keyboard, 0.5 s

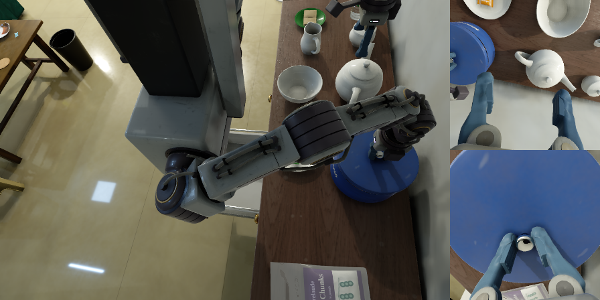R 313 676 288, 0 100 0, 99 0 -16, 16. L 254 482 503, 0 100 0, 16 0 99, 72. Base. Camera 1605, -13 89 43, 99 14 0

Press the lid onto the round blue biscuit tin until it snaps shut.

R> d2 f9 x8
